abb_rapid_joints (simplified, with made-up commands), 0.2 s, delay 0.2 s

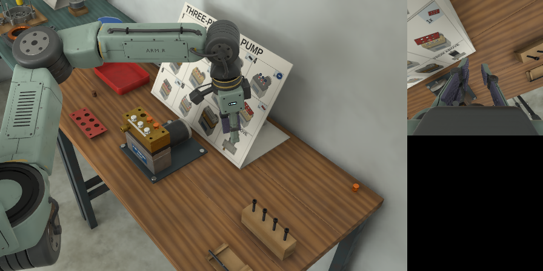R joints -65 109 83 102 -108 -86 -15, 728 78 142, 11 -5 -99, -41 -91 0, 27. Torso joints 617. Base. Camera 258 -492 826, 41 60 -69, 82 -57 -1
MoveAbsJ [-64.9,109.1,82.9,102.4,-108.4,-85.6,-14.7], v10, fine, tool0;
g_MoveTo 26.5;
Set_torso [617.4];
Set_base [0.0,0.0,0.0];

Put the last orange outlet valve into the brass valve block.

MoveAbsJ [-51.3,108.7,88.2,95.1,-104.1,-80.5,-26.5], v300, fine, tool0;
Set_base [0.0,0.1,0.0];
